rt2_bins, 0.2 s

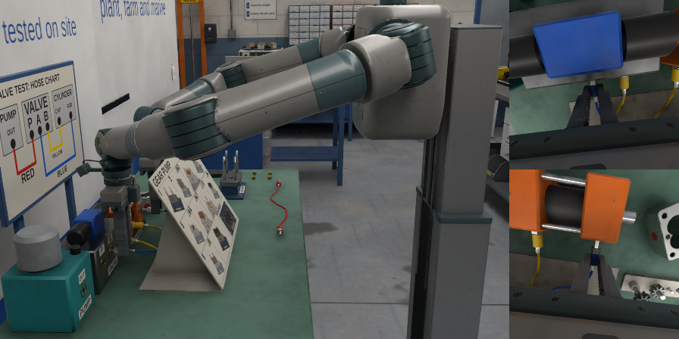R 673 -109 68, 0 0 -100, 0 -100 0, 15. L 687 162 68, 0 0 -100, 0 -100 0, 15. Base. Camera 307 1303 607, 6 -96 -29, -100 -5 -2

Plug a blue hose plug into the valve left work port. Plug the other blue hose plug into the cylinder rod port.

0 128 128 128 128 128 128 255 130 128 128 128 128 128 255 128 128 128
